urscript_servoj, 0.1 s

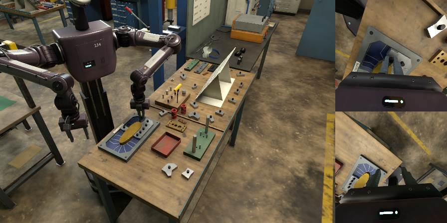R joints 125 45 -130 107 -70 19 -13, 476 -243 1081, 0 1 -100, -36 -93 -1, 59. L joints 89 41 -115 122 -68 -14 129, 342 147 923, 0 1 -100, 63 77 0, 12. Torso joints 826. Base. Camera 1315 -316 1826, -64 43 -63, 57 82 -2
servoj([2.1903, 0.7859, -2.2653, 1.8626, -1.2217, 0.3395, -0.2196]) # right
rq_move(117) # right
servoj([1.5528, 0.7212, -2.0103, 2.1301, -1.1923, -0.2501, 2.2489]) # left
rq_move(227) # left
set_torso([0.826])
set_base([0.000, 0.000, 0.0000])

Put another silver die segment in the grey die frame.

servoj([1.5480, 0.7167, -2.0111, 2.1243, -1.1887, -0.2528, 2.2472]) # left
rq_move(255) # left
set_base([0.000, 0.000, -0.0003])
